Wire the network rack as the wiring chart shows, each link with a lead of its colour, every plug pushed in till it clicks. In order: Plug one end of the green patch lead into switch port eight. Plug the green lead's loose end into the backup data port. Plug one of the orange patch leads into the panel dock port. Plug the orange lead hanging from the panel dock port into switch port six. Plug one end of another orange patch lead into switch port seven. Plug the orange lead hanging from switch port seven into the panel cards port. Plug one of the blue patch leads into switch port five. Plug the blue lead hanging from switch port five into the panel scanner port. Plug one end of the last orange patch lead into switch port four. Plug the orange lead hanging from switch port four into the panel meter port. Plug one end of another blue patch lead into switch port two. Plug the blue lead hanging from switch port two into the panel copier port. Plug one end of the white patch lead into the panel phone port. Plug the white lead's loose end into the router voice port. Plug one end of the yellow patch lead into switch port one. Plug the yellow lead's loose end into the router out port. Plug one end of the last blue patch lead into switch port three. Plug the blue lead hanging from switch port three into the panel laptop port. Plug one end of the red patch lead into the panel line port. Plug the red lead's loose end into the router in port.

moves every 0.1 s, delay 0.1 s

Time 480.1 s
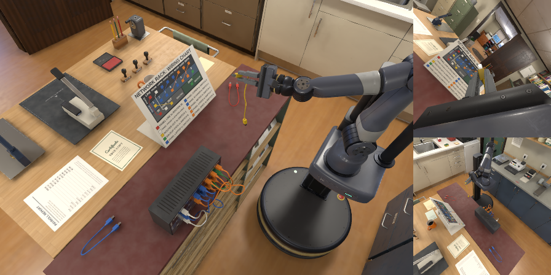C556 R532678444411514544507409542013e663641410

hold
hold
hold
hold
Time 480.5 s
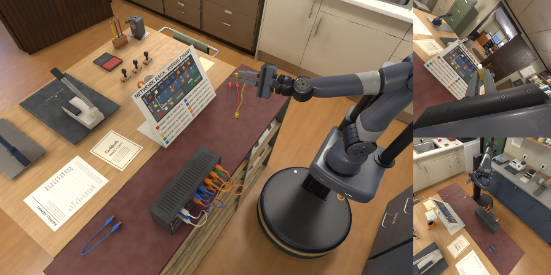C556 R532678444411514544506409542013e663641410

hold
hold
hold
hold
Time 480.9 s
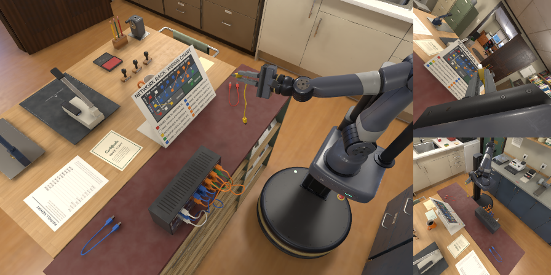C556 R532678444411514543506409542013e663641410

hold
hold
hold
hold
